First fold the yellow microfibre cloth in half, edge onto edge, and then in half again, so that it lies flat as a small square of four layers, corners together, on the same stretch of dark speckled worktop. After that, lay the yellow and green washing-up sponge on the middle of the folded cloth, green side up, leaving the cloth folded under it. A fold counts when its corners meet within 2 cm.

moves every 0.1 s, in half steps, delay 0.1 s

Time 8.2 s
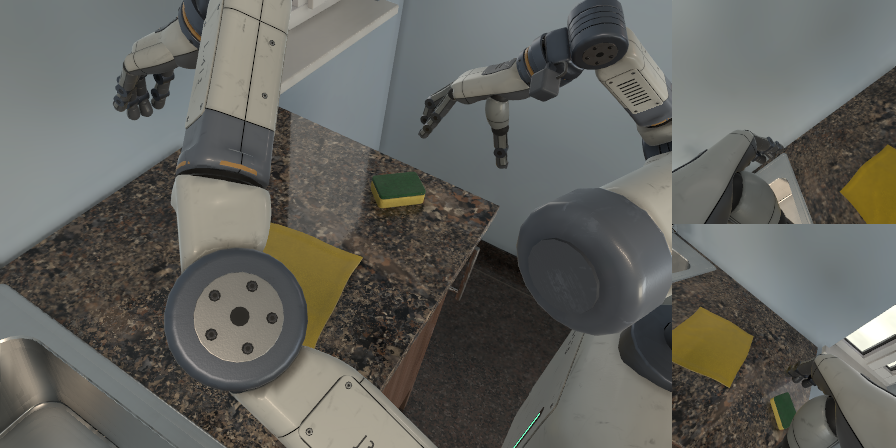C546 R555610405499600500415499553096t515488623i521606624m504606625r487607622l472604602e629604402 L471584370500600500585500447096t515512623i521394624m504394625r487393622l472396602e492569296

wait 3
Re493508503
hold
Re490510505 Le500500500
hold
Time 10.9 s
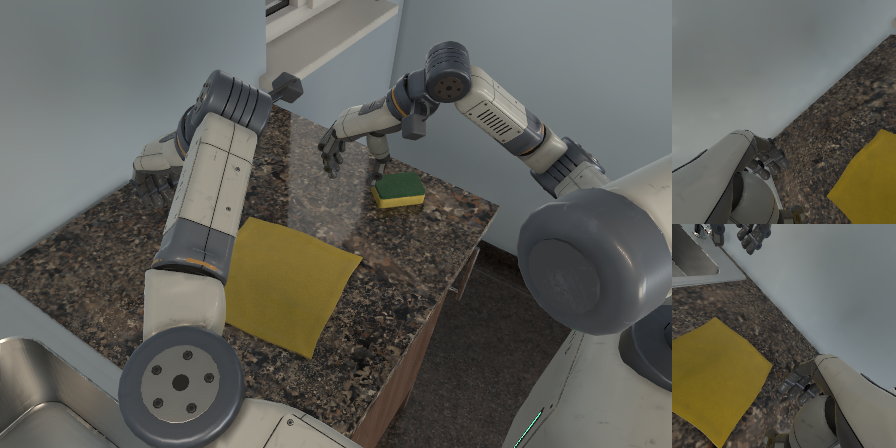C546 R516636413501600499404501528046t515518624i521578626m504579625r488579622l473581609e595624408 L464622376500600500579500438047t515483624i521422626m504421625r488421622l473419609e483590294

R406560520501482503500 L487590513500508500500
R406560520502482501500i500502500 L486590515500508500500i500498500
R406560520502482501500 L486590515500506500500
R408560521502482501500 L487588516500506500500
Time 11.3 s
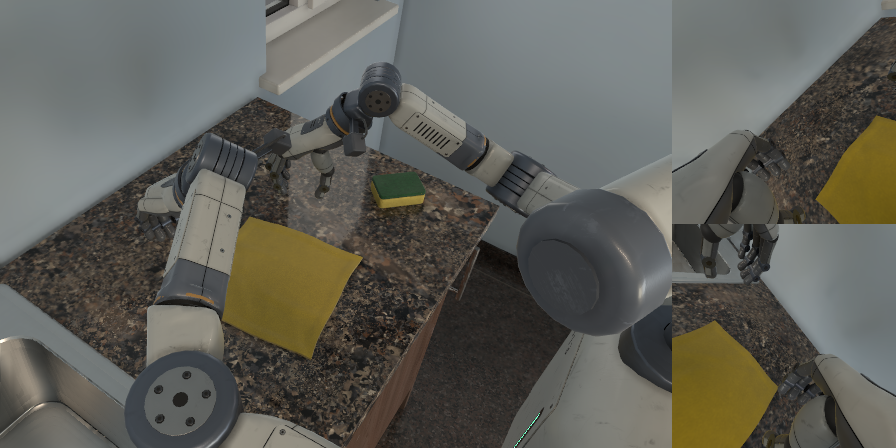C546 R495649418501600499401501514046t515516624i521577625m504578625r488578622l473581609e579628405 L461642379500600500575500434046t515483624i521423625m504422625r488422622l473419609e483601295

R416556519502484501500 L489580514502506501500
R434544517501488503500 L489562510502504501500
R455528511501490503500 L494542506500504500500e506514506
R472516506 L498526503
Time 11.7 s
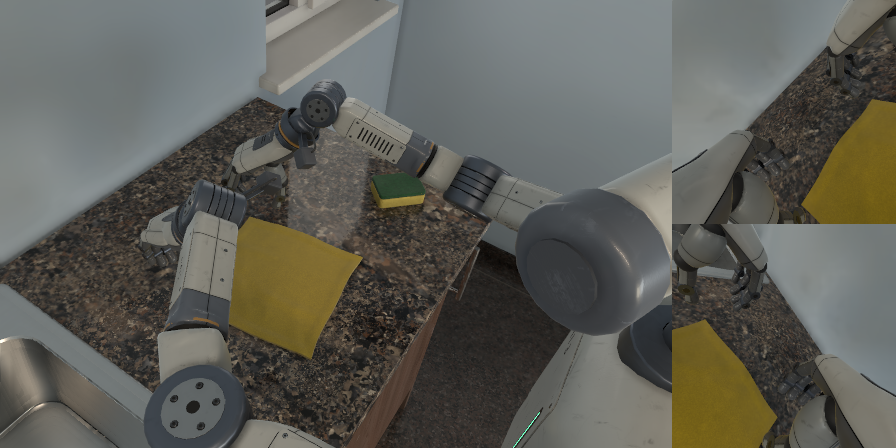C546 R478660422501600499400501503047t515516624i521578625m504578625r488578622l473581609e562626399 L458659382500600500573500431047t515484624i521422625m504422625r488422622l473419609e484610297

R486510503502498501500 L499514502
R494506501
hold
hold
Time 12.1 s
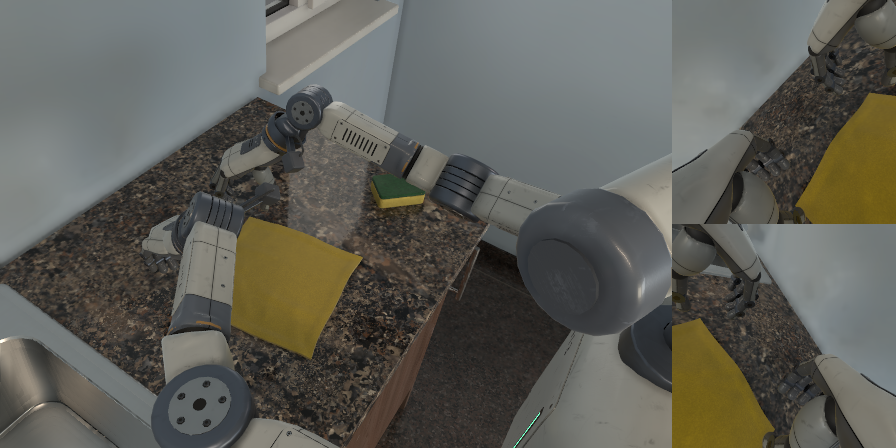C546 R474662422501600500400501500047t515516624i521578625m504578625r488578622l473581609e557625397 L458663383500600500572500431047t515484624i521422625m504422625r488422622l473419609e485611298

R501520503 L500518500
R501540506 L502538501
R500550504 L504548500
R500546504 L504548500
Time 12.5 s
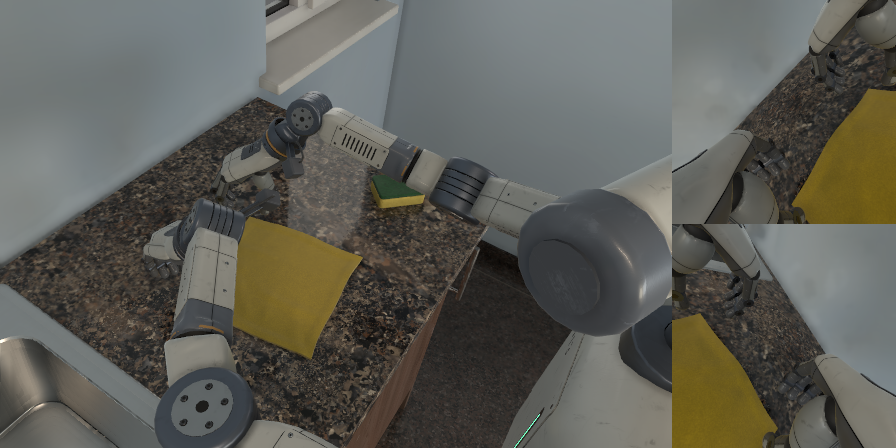C546 R474665423500600500400500500047t515516624i521578625m504578625r488578622l473581609e557626396 L458665383500600500572500431047t515484624i521422625m504422625r488422622l473419609e485613298

R501544503 L503544499
R501540503 L502538501
R501522503 L500522500
R502514501500500500500 L501514498
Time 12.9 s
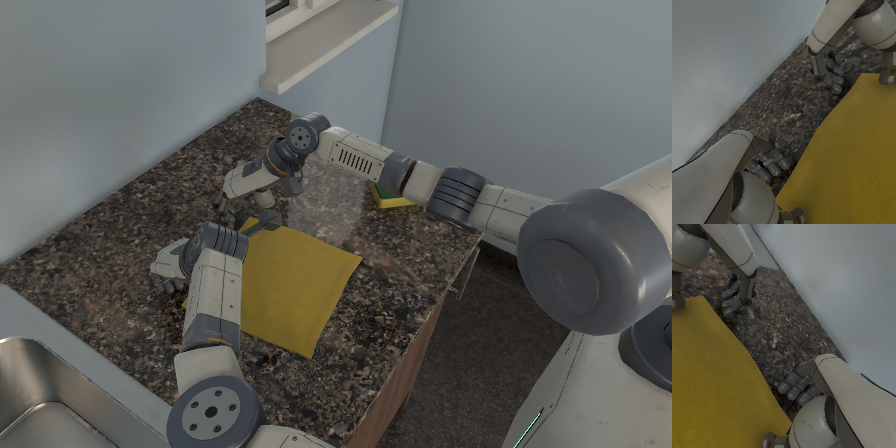C546 R474675424500600500400500500047t515516624i521578625m504578625r488578622l473581609e556628394 L459675383500600500572500431047t515484624i521422625m504422625r488422622l473419609e487617299

hold
Rt499501501
R502512501t499506501i500495500m500495500r500495500l500496500 L498512499t501496501i500505500m500505500r500505500l500504500
R502508501t500505500 L498508499
R501506503t500505500i500495500m500495500r500495500l500496500 L498504499t501496500i500505500m500505500r500505500l500504500
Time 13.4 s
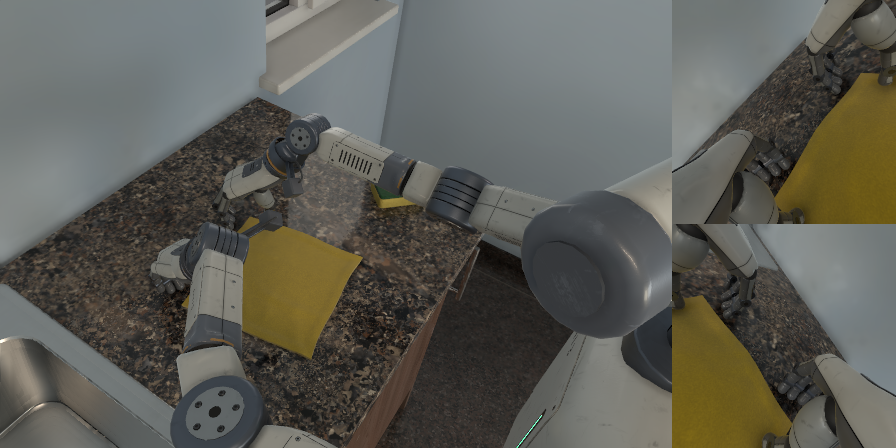C546 R474675423500600500400500500046t515515625i521577625m504577625r488578622l473580609e556628394 L459675383500600500572500431046t514483624i521423625m504423625r488422622l473420609e487617299

Rt500505500i500495500m500495500r500495500l500496500 Lt501495500i500505500m500505500r500505500l500504500
Ri500495500m500495500r500495500l500496500 Lt501495500i500505500m500505500r500505500l500504500
Rt500505500i500495500m500495500r500495500l500496500 Li500505500m500505500r500505500l500504500
Rt500507500i500495500m500495500r500494500l500496500 Lt500494500i500505500m500505500r500505500l500504500
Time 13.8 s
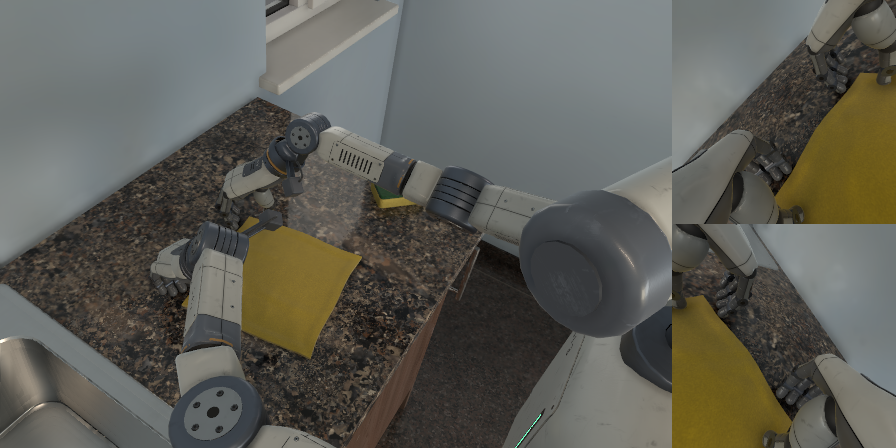C546 R474675424500600500400500500037t515518625i521570625m504570625r488571622l473574609e556628394 L459675383500600500572499431036t515481625i521430625m504430625r488429622l473426609e487617299

Ri500495500m500495500r500494500l500496500 Li500505500m500505500r500505500l500504500
Rt500507499i500495500m500495500r500494500l500495500 Lt500493500i500505500m500505500r500505500l500505500
Rt500508499i500495500m500495500r500494500l500495500 Lt501493500i500505500m500505500r500505500l500505500
Ri500495500m500495500r500494500l500495500 Lt501493500i500506500m500505500r500505500l500505500
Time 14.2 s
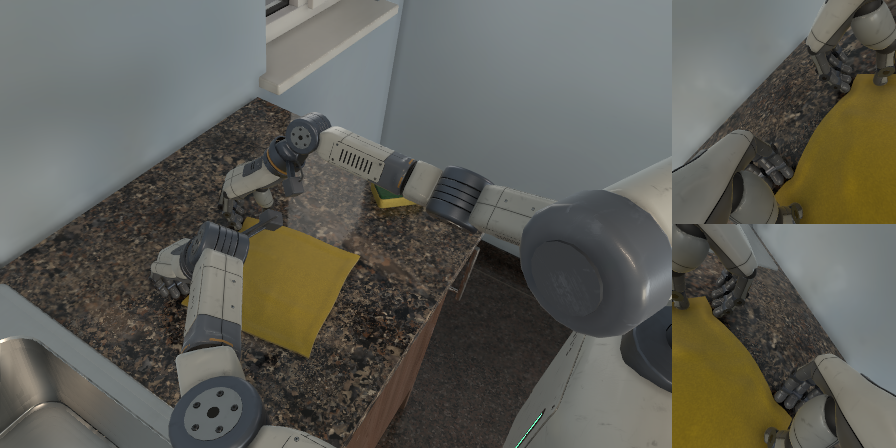C546 R474675424500600500400500500027t515522625i521564625m504564625r488564622l473569609e556628394 L459675383500600500572500431027t514478625i521436626m504436625r488436622l473431609e487617299

Rt500506500i500494500m500495500r500494500l500495500 Lt501492499i500506500m500505500r500505500l500505500
Rt500505500i500494500m500495500r500494500l500495500 Lt501492499i500506500m500505500r500505500l500505500
Rt500506500i500494500m500495500r500494500l500494500 Lt501492500i500506500m500505500r500505500l500505500
Rt500507500i500494500m500495500r500494500l500494500 Lt500494500i500506500m500505500r500506500l500506500
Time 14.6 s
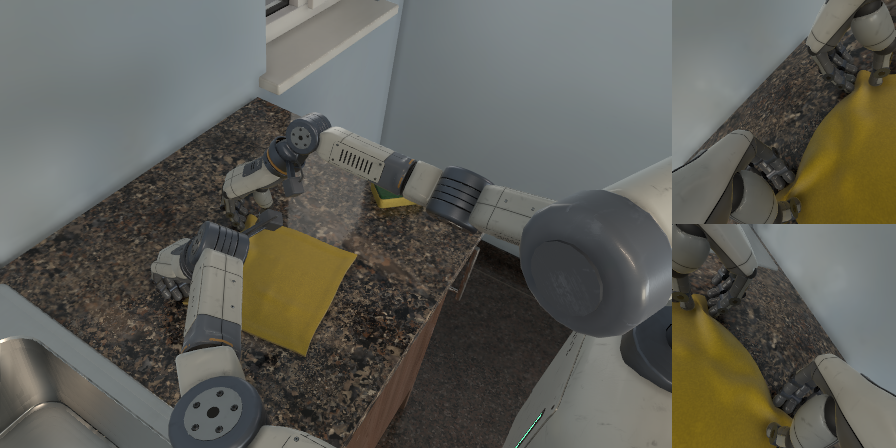C546 R474675424500600500400500500017t515526625i521558626m504559625r488557622l472563609e556628394 L459675383500600500572500431016t515473625i521442626m504442625r488441622l472437609e487617299

Rt500507500i500494500m500495500r500494500l500494500 Lt500494500i500507499m500505500r500506500l500506500
Rt500507500i500493499m500495500r500494499l500494500 Lt500492499i500507498m500505499r500506500l500506500
Rt500508499i500494498m500494499l500494500 Lt500492499i500506498m500506499r500506500l500506500
Rt501504499m500494499l500494500 Lt500497499m500506500l500506500
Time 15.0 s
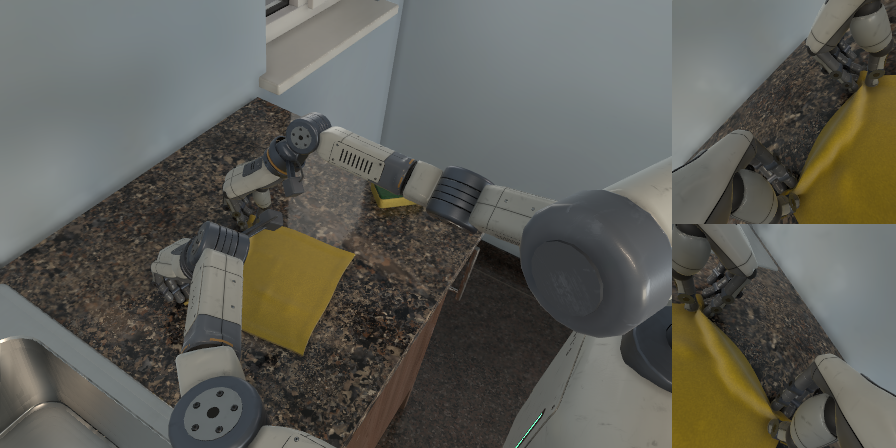C546 R474675424500600500400500500006t514530625i521551626m504553626r487549622l472555610e556628394 L459675383500600500572500431005t515468625i521449626m504447626r488449622l472445610e487617299

Rt502521493i499490496m500495497 Lt501489497m500503499
Rt504536485i498482492m501492495 Lt503472490i498513495m501506496
Rt506546475i497476487m501490493 Lt505458479i497521490m501510493
Lt506455475i497524488m501512493
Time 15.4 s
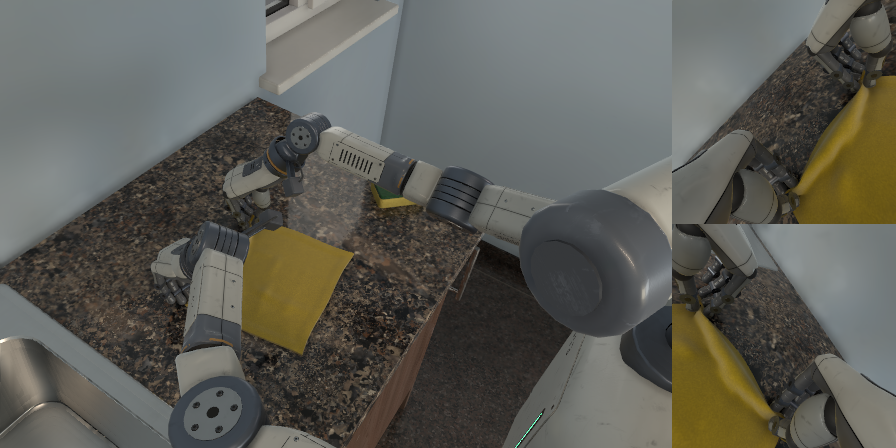C546 R474675424500600500400500500000t515534625i521549625m504549625r488547621l472549610e556628394 L459675383500600500572500431002t515466625i521449626m504449626r488453622l472450610e487617299

Ri497476487m501489494 Li497525487l500501500
Lt506456475m501513493
R502502501i497475486 L499502497500500500500
R511484498501500503500 L509482494502500504500
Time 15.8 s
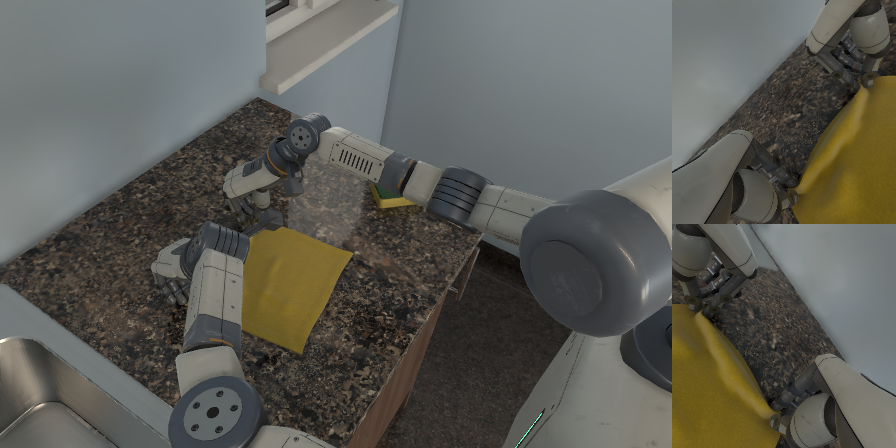C546 R474675424500600500400500500000t515536624i522549625m504549625r488547621l472549610e556628394 L459675383500600500572500431000t515463625i522449626m504449626r488453622l472451610e487617299

R522460493503500507500 L520460491503500507500
R534444488504500512500 L534444488503500509500e480470475
R544442483504500512500 L544442483506500513500i496526486
R556450479505500515500t506542476 L556448477506500516500
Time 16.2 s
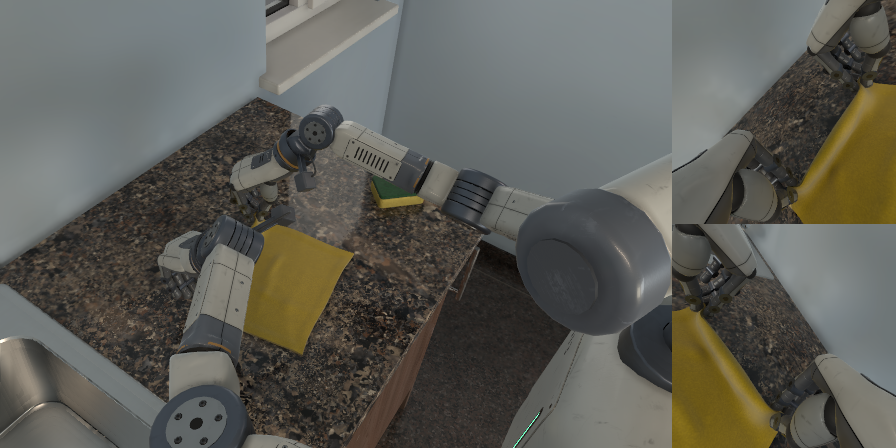C546 R478668422495600502400495500000t515536624i521550625m505549625r488547621l472549610e565632398 L463667382495600502572505431000t515462624i522449626m502451625r488453622l472451610e484614295

R568458475507500519500 L570456474507500519500
R578474472506500520500 L579472470507500519500
R580488468506500520500 L583488468507500519500e499502497
R577512469507500519500e619502496 L579514470507500519500e506512509
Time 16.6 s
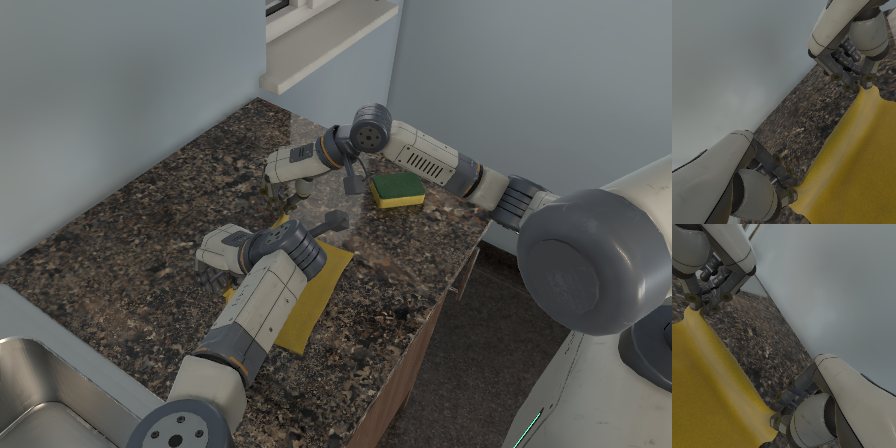C546 R489659418483598507401483500000t515537624i522550626m505549625r488547621l472549610e586636401 L475659377483598507570517431000t515461624i522448626m502451625r488453622l472451610e481611290

R571530472506498516500 L571532475506500516500
R555538478502498511500 L559540479503500509500
R536540485501500506500 L540540486501500506500
R524542489501500503500 L525542490
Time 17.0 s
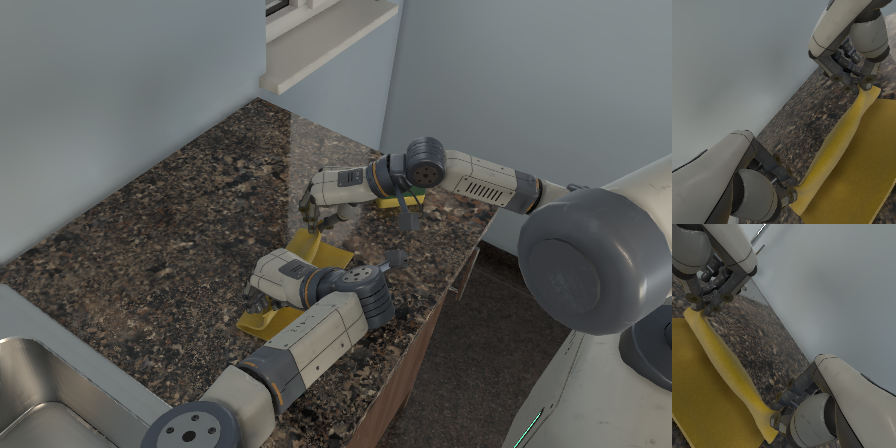C546 R506664412470595512405470498000t515537624i522550626m505549625r488547621l472549610e609636400 L492663371470595513567530433000t515461624i522448626m502451625r488453622l472451610e483616291

R517538492 L519538493499500502500
R509524497 L509524497
hold
L500502500
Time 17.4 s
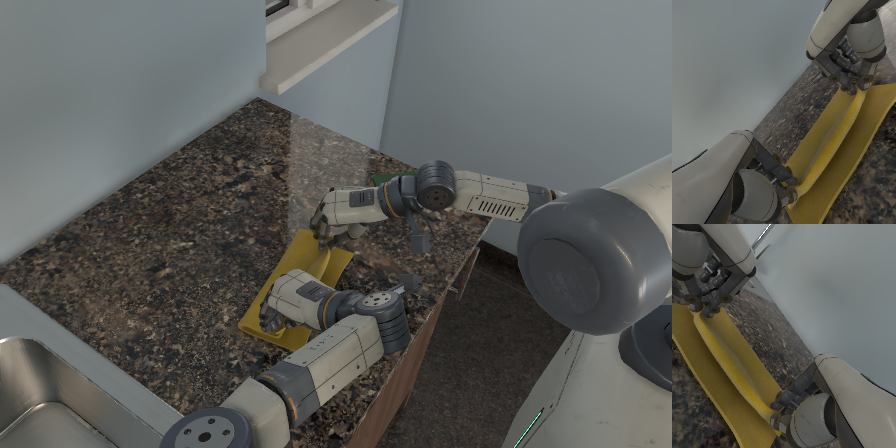C546 R510671410468594513405469498000t515537624i522550626m505550625r488547621l472549610e614637397 L496670369468594513567532433000t515461624i522448626m502451625r488453622l472451610e485621293

R500500500
hold
Rt505541478r500501500 Lt506460477i496527487
Rt504530486i498484492m500495496r499505501l499505500 Lt504471485i497517492m502505496r499495500l499495500
Rt501508496i499503499m499508499r499515501l499512501 Lt501494496i499499498m502492499r500490500l499487501
Rt500491500i500515501m500513500r499517500l500518500 Lt499511500i498486499m501485500r499478502l500481500
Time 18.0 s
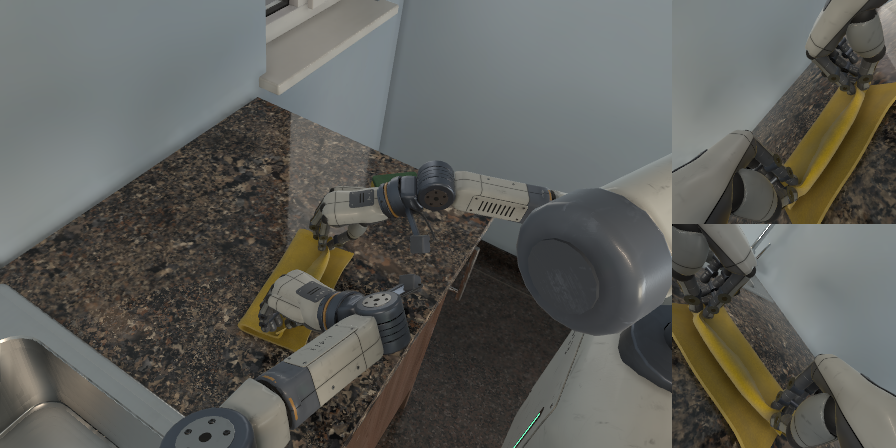C546 R510671410469594513405469498000t515537624i521552626m504551625r487550622l472552610e614637397 L496671369468594512567531433000t516460624i525448626m503450625r487451622l472449609e485621293

Rt500487500i501515499m500515500r500512500 Lt498515500i497485499m501485500r500484500
Rt501485501i500515498m500514500r501509500l501507499 Lt499517502i497485499m501486501l501493499
Rt500493501i500506499m500507500l501504499 Lt500508501i499494500m500494500l501496499
Rt500499500i500501500m500502500 Lt500501500i499499500m500498500
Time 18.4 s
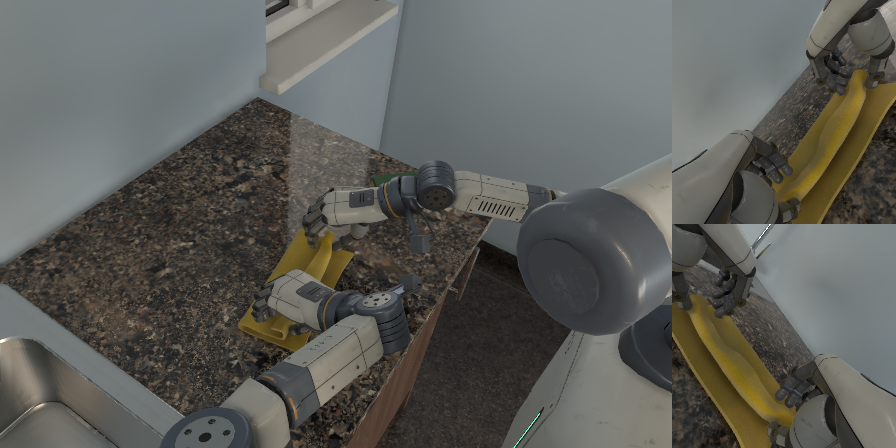C546 R510671410469594513405469498028t515526624i521568624m504568625r487566622l472567609e614637397 L496671369468594512567531433028t514475624i521431625m504432625r487433622l472433609e485621293

Ri500498501 Lm500501500
Rt500501500m500499500l500501500 Li500502500
hold
hold
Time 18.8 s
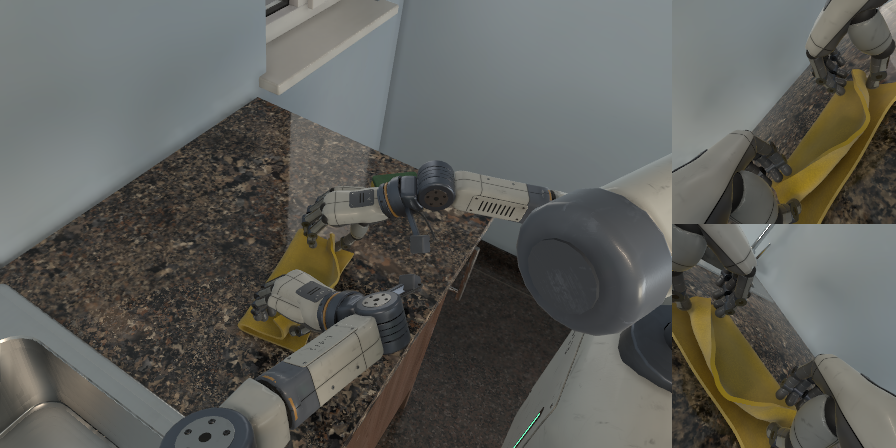C546 R510671410469594513405469498027t515526624i521567625m504568625r487568622l472569609e614637397 L496671369468594512567531433027t515474624i521432625m504432625r487433622l473430609e485621293

hold
hold
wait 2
R509482497498500499500t500491500i500509500m500509500r500509500l500510500 L508482495499500497500t500509500i500490500m500491500r500490500l500491500
R517466492498500496500t500490500i500510500m500510500r500510500 L515464491499500494500t500510500i500489500m500490500r500489500e493478500
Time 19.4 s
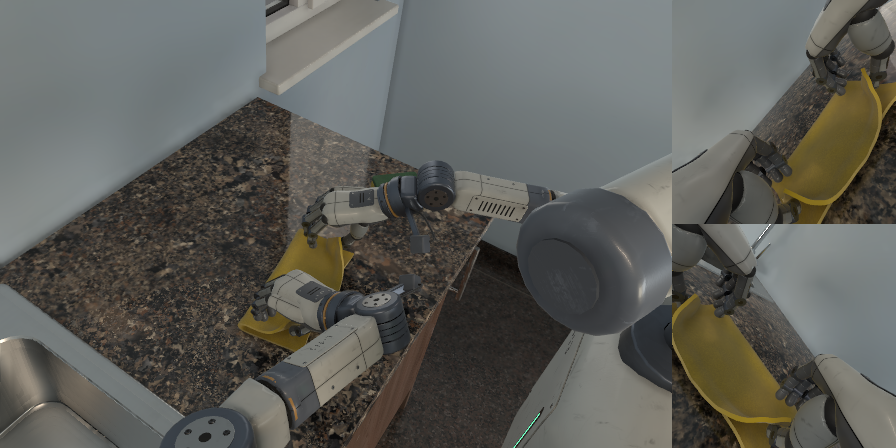C546 R510671410469594513405469498027t515526624i521567625m504568625r487568622l472570609e614637397 L496671369468594512567531433027t515474624i521433625m504432625r487433622l473430609e485621293

R517460485498498492500l500509500 L513456487497502493500l500492500
R508464477499492490500 L502458482495504492500l500496500
R493468467500474488500 L480458473492510490500
R482472455502456482500 L461458461490518489500
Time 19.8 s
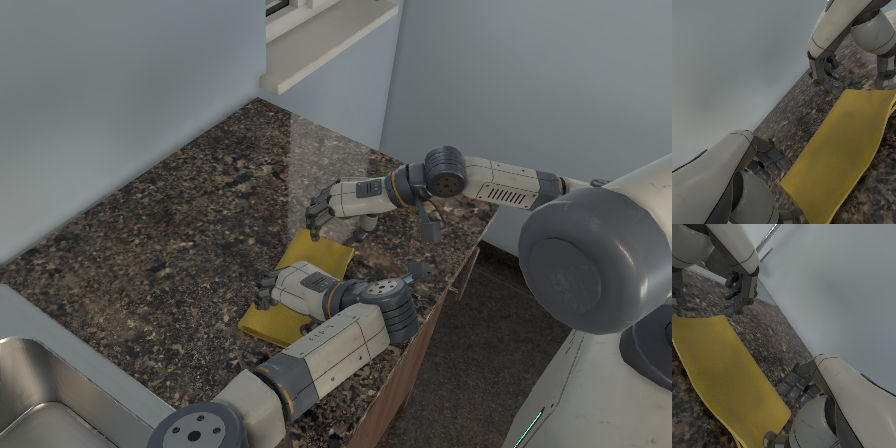C546 R513663407473596511404473496046t515516624i521577625m504578625r487578622l472580609e615632400 L498662366473596511567527431046t515483624i521422625m504423625r487422622l472421609e483616291

R469474444503446481500 L446456451490524486500
R463476436503442481500 L438456445488526485500e476452394
R463480433506440480500 L434454443488526485500e485448390
R462486430505440482500 L433454442490526486500
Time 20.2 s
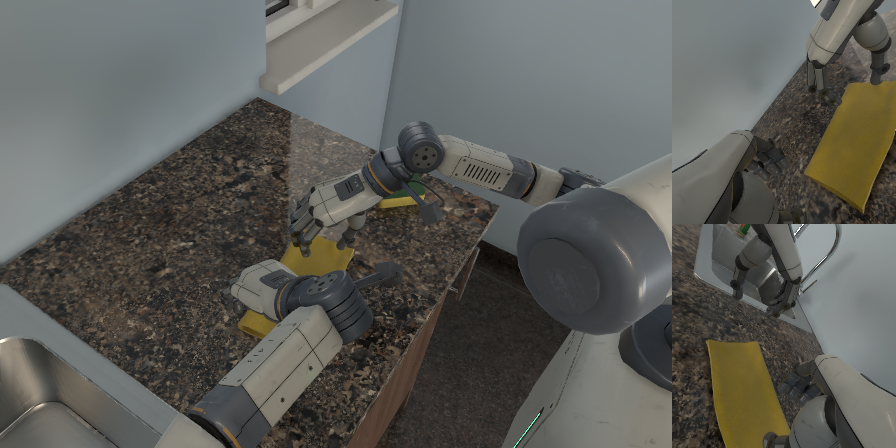C546 R508658397482598505408485465047t515516624i521577625m504578625r487578622l472580609e600632404 L490654358483598507559517421047t515484624i521422625m504422625r487422622l472420609e477607272

R460500426501440484500 L429456440492526487500
R458514421499440487500 L425456435493526488500
R457522422499444490500 L427458436494526491500
R461522427499448490500 L434462440495524492500
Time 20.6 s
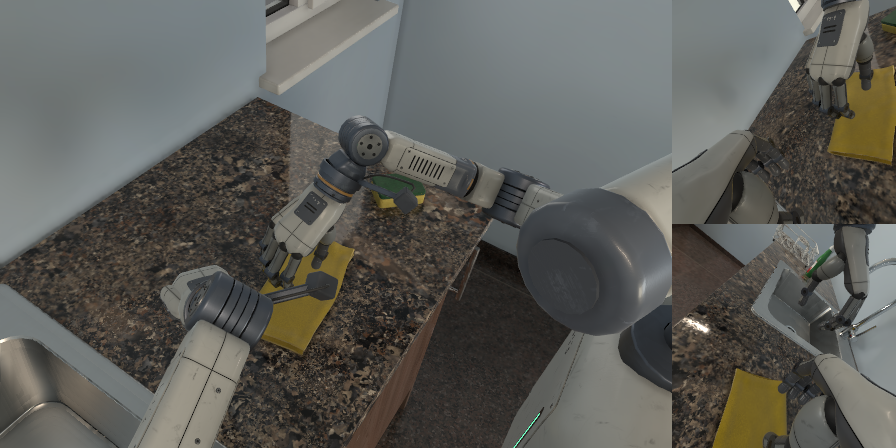C546 R499658379494600501436497423047t515516624i521577625m504578625r487578622l472580609e577633401 L474643343495600503541504409047t515484624i521422625m504422625r487422622l472420609e478600251

R473516447500462493500 L453474455495518492500
R483512467500476496500 L469484470496512495500
R491506485499488497500 L484492487
hold
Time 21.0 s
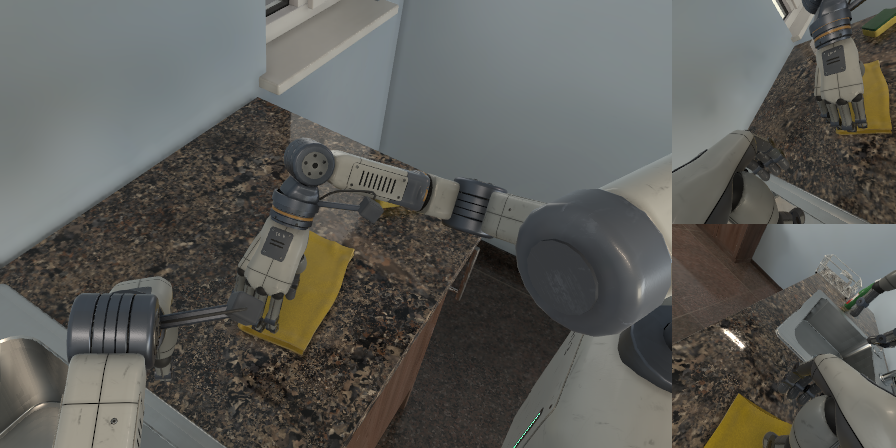C546 R493661366500600500462500408047t515516624i521577625m504578625r487578622l472580609e562633395 L463637332500600501528500404047t515484624i521422625m504422625r487422622l472420609e480598243

R500500500
hold
hold
hold
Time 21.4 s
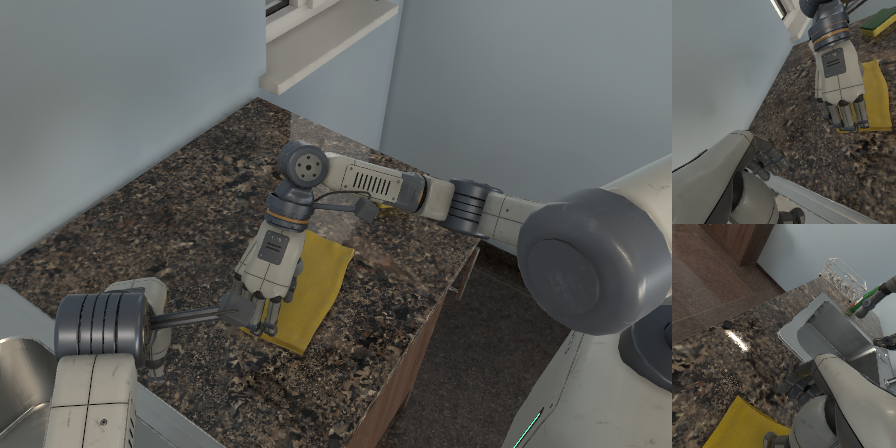C546 R493662366500600500463500407047t515516624i521577625m504578625r487578622l472580609e561632395 L462636332500600500528500404047t515484624i521422625m504422625r487422622l472420609e480598243

R498520499
R494540498
R494548498
R494546498
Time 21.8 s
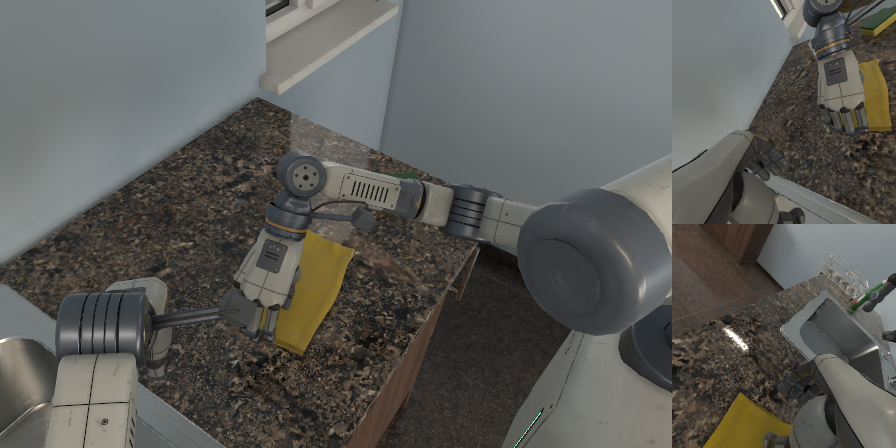C546 R492667366500600500463500407047t515516624i521577625m504578625r487578622l472580609e561634394 L462636332500600500528500404047t515484624i521422625m504422625r487422622l472420609e480598243

R494542498 L501500498
R494536498
R497522498
hold
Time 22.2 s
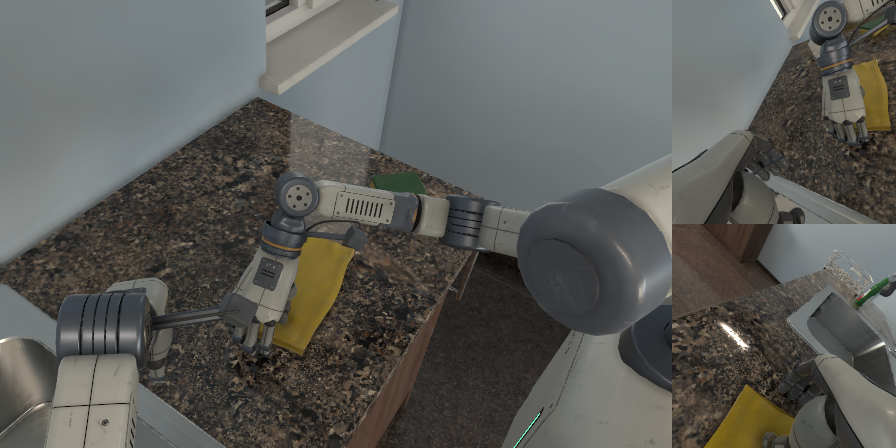C546 R491675365501600500463500407047t515516624i521577625m504578625r487578622l472580609e561637392 L462636332500600500528500404047t515484624i521422625m504422625r487422622l472420609e480598243

hold
Rt499502500
Rt499506500i500495500m500496500r500495500l500495500
R502506501
Ri500495500m500496500r500494500l500495500
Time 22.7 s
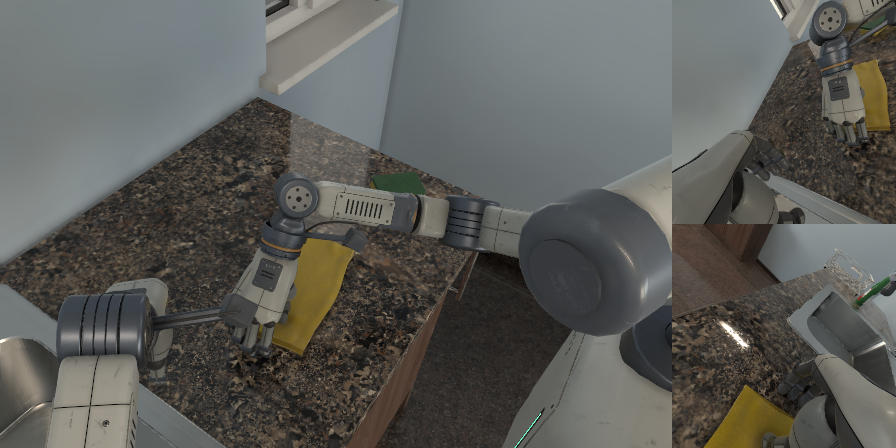C546 R491675365500600501463501407045t516515624i521575625m504576625r487576622l472578609e561637391 L462636332500600500528500404047t515484624i521422625m504422625r487422622l472420609e480598243

R500504500i500495500m500496500r500494500l500495500
Ri500495500m500496500r500494500l500495500
Rt500505500i500495500m500496500r500494500l500495500
Rt499500500i500495500m500496500r500494500l500495500
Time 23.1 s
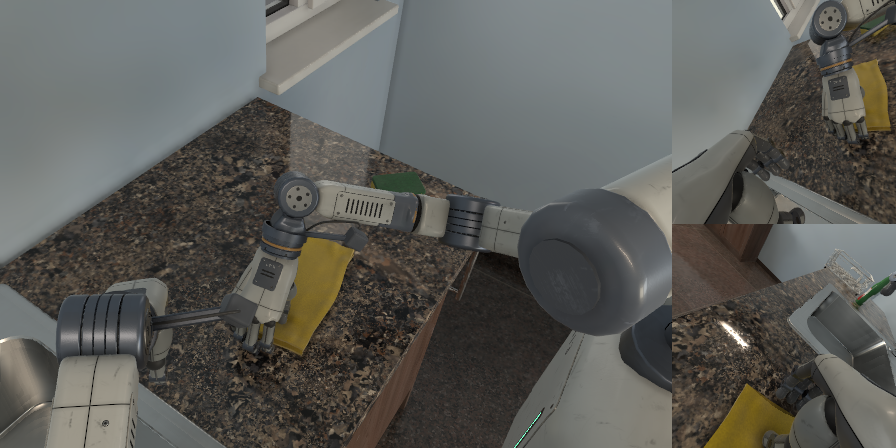C546 R491675366500600501463501407038t515517624i521569625m504571625r487568622l472572609e561637392 L462636332500600500528500404047t515484624i521422625m504422625r487422622l472420609e480598243

Ri500495500m500496500r500494500l500495500
Ri500495500m500496500r500494500l500495500
Ri500495500m500496500r500494500l501495500
Rt500501500i500495500m500496500r500494500l501495500
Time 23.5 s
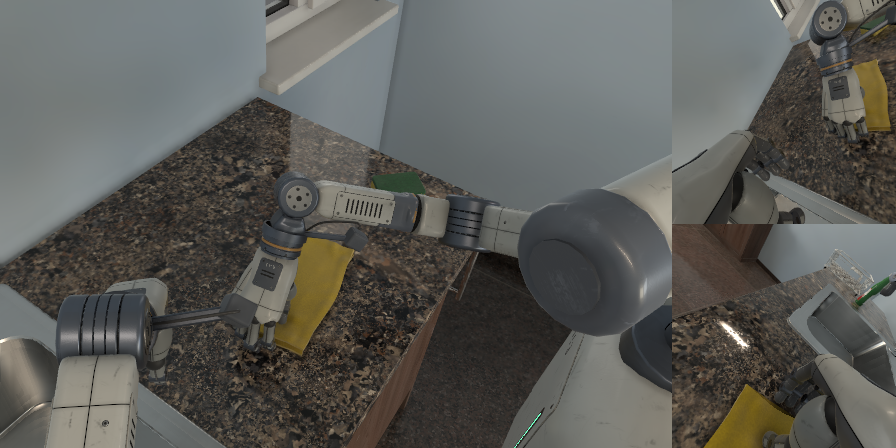C546 R491675365500600501463501407033t515516624i521563626m504566625r487561622l472565609e561637392 L462636332500600500528500404047t515484624i521422625m504422625r487422622l472420609e480598243

Ri500495500m500496500r500494500l500495500
Ri500494500m500496500r500494500l500495500
Ri500494500m500496500r500494499l500495500
Ri500494500m500496500r500494499l500495500
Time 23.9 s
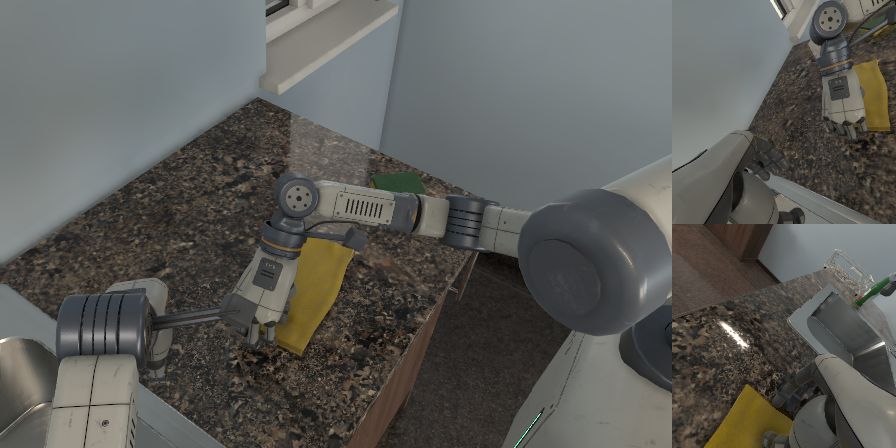C546 R491675365500600501463501407028t515516624i521557626m504562625r487554622l472560609e561637392 L462636332500600500528500404047t515484624i521422625m504422625r487422622l472420609e480598243

Ri500494499m500496500r500494500l500495500
Ri500493499m500496500l500495500
Rm500496500r500498500l500495500
Rm500496500l500495500
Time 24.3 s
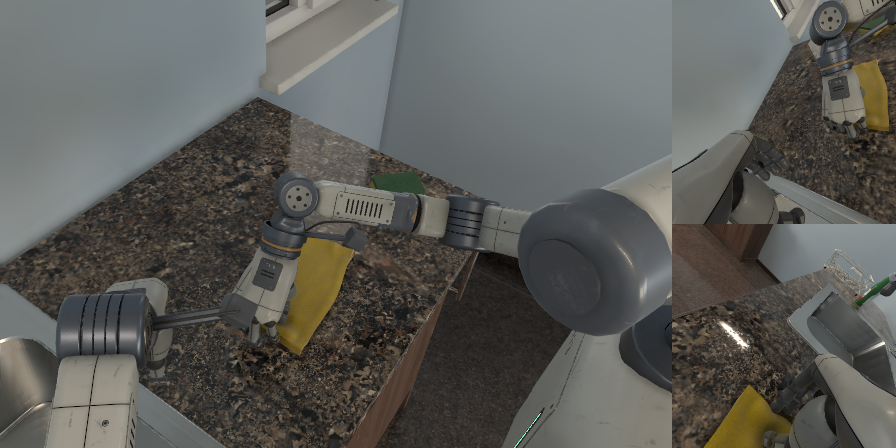C546 R491675365500600501463501407021t515517624i521549625m504556625r487547622l472553609e561637392 L462636332500600500528500404047t515484624i521422625m504422625r487422622l472420609e480598243

Rm500495500
Rm500495500
Rm500495500
Rm500495500
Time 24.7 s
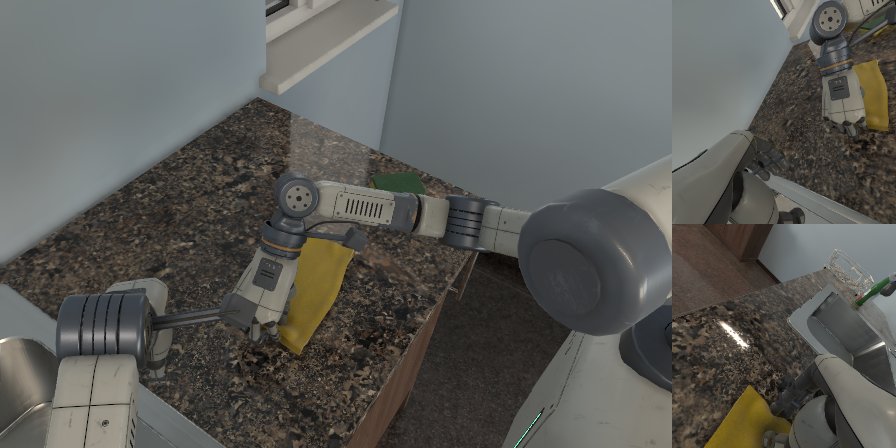C546 R491675365500600501463501407017t515517624i521547625m504551625r487547622l472549609e561637392 L462636332500600500528500404047t515484624i521422625m504422625r487422622l472420609e480598243

Rt500516498i499497499m500499499
Rt502533492i498489495m500495496
Rt504546483i498481490m501492494
Rt505542481i499479488m501489494
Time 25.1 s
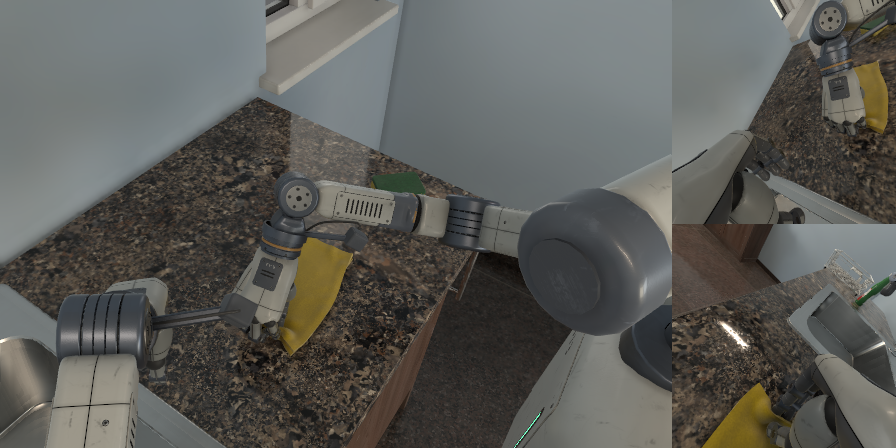C546 R491675365500600501463501407004t515528623i518546624m504547624r487547622l472549609e561637392 L462636332500600500528500404047t515484624i521422625m504422625r487422622l472420609e480598243

Rt506540481m501490495
Rt505540481m500489495
Rt505541480m500488494
hold
Rt505541480
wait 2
R506482509494500501500t505541479
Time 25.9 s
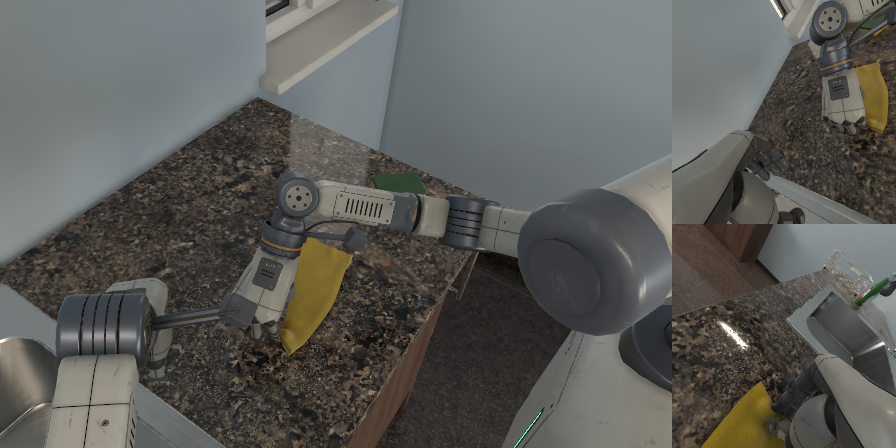C546 R491675365500600500463500407001t516530623i521547624m505546625r487547622l472549609e561637392 L462636332500600500528500404047t515484624i521422625m504422625r487422622l472420609e480598243

R512460522491500503500
R513448535490500505500
R518448542488500504500
R523452556485500505500
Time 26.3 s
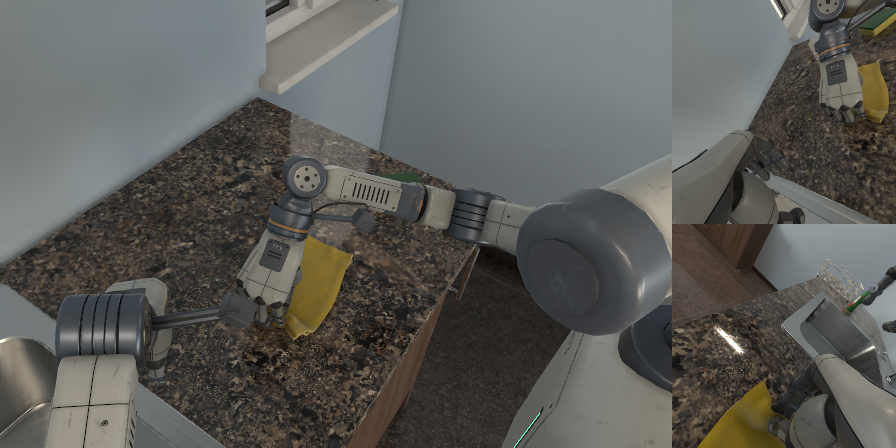C546 R493668369498600495463495407001t516531623i521547625m505547625r487547622l472549609e563635394 L462636332500600500528500404047t515484624i521422625m504422625r487422622l472420609e480598243

R528458568482500505500
R530470575481500507500i497477487
R531484577481500507500
R533506578482500505500
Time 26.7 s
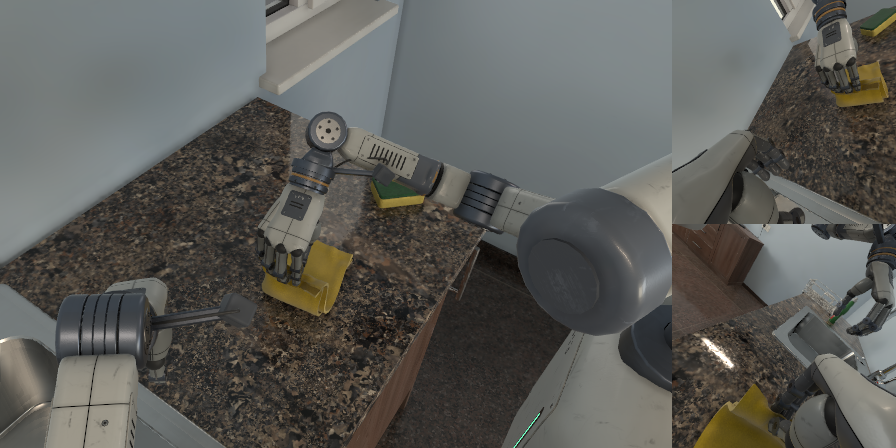C546 R498659383493598482464481409001t516531623i521547625m505547625r487547622l472549609e568632399 L462636332500600500528500404047t515484624i521422625m504422625r487422622l472420609e480598243

R530524575484498506500t505541479
R527534561488498504500
R520534546492500502500
R513534532
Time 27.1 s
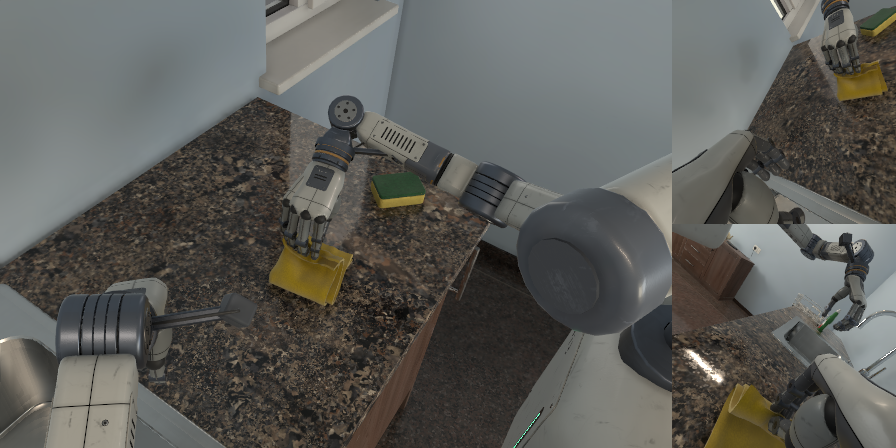C546 R504661397488595471465469412001t516532623i521548625m505547626r487547622l472549609e570630401 L462636332500600500528500404047t515484624i521422625m504422625r487422622l472420609e480598243

R509532523497500501500
R506522513
hold
hold
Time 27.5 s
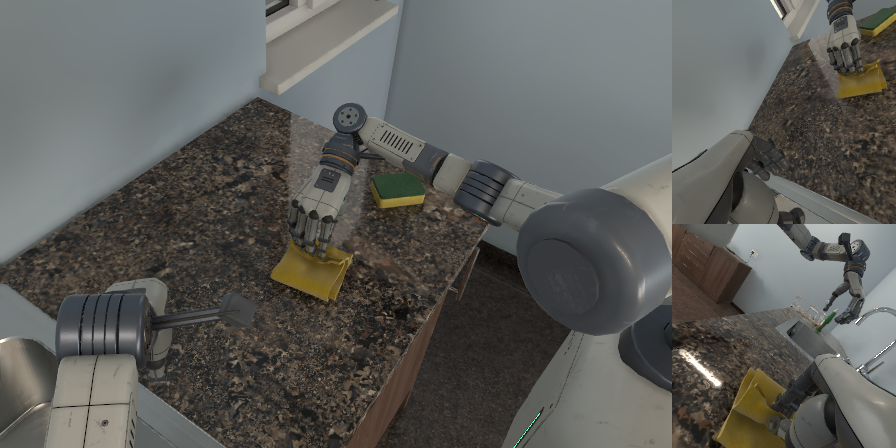C546 R507668403487594467465465413001t516532623i521548625m505548626r487547622l472549609e568629400 L462636332500600500528500404047t515484624i521422625m504422625r487422622l472420609e480598243

hold
Rt504537482i497480489m500490493r500502500l500502500
Rt501521492i499495496m499502497r500509501l499508501
Rt499501500i500513501m499513500r499516501l499514501
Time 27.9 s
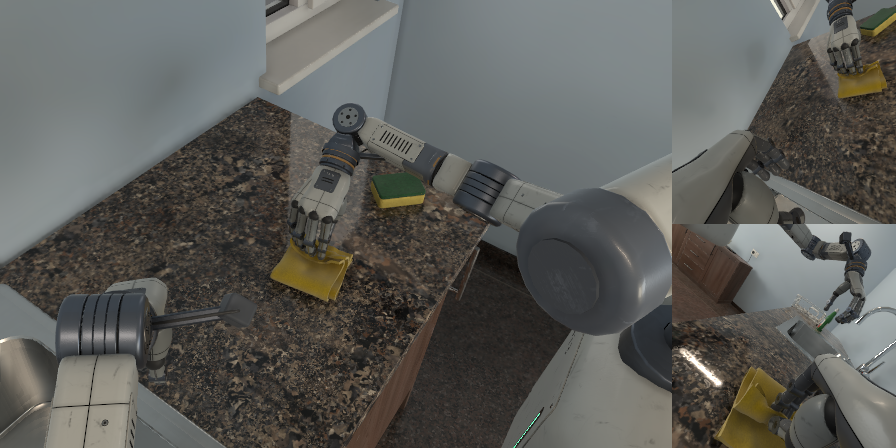C546 R507669403487594468465465413001t516532623i521549625m505548626r487548622l472550609e568629400 L462636332500600500528500404047t515484624i521422625m504422625r487422622l472420609e480598243

Rt499493501i500517501m499515500r500520501l500515500
Rt499490502i499517500m500516500r500513500
Rm500510500r501506499l501507499
Rt500497500i500503499m500504500l501505500
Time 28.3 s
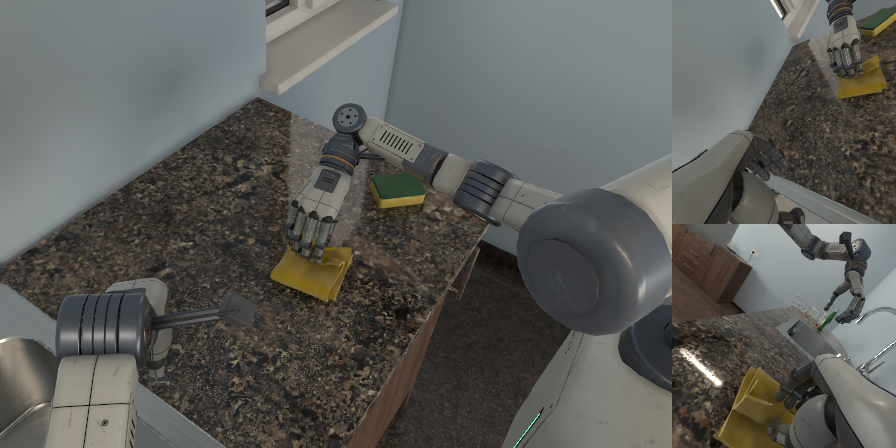C546 R507669403487594468465465413025t515527624i521567626m504566625r487567622l472565610e568629400 L462636332500600500528500404047t515484624i521422625m504422625r487422622l472420609e480598243

hold
Rt500501500l500502500
hold
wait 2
R504500512507500497500
